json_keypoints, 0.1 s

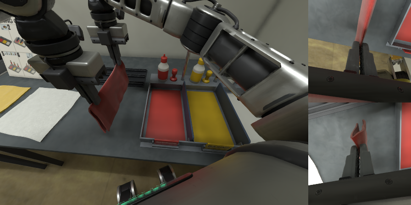R 527 -22 999, 0 0 -100, -42 -91 0, 4. L 344 63 1000, 0 0 -100, -42 -91 0, 4. Base. Head -20 50. Camera 113 -26 1211, 60 -22 -77, -34 -94 0
{"right": {"points": [526.2, -22.4, 1119.4, 531.6, -11.1, 999.5, 521.5, -32.9, 999.4]}, "left": {"points": [343.6, 62.9, 1119.8, 338.7, 52.0, 999.8, 348.9, 73.9, 999.8]}, "base": [0.0, 0.0, 0.000], "head": [-0.348, 0.873]}

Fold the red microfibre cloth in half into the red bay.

{"right": {"points": [519.6, -46.4, 1127.4, 524.4, -36.6, 1007.4, 514.7, -57.4, 1007.5]}, "left": {"points": [336.6, 37.5, 1127.8, 331.7, 26.6, 1007.9, 341.3, 47.3, 1007.8]}}
